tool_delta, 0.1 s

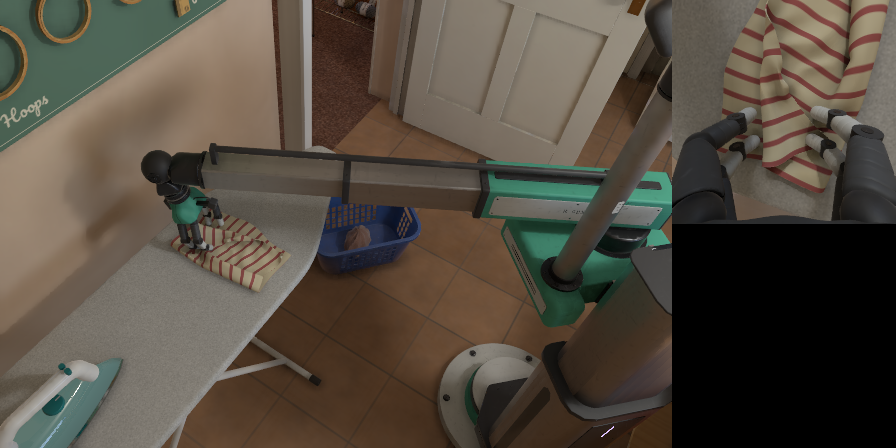R -284 1151 856, 31 95 -2, -23 5 -97, 60, tips 19 -38 147, 18 38 147, -18 34 147, -18 -38 146. Camera 2054, 3 79 61, 100 -3 0

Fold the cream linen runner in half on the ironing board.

R500511499500500500501t500501499i500500500m500506500r500500500
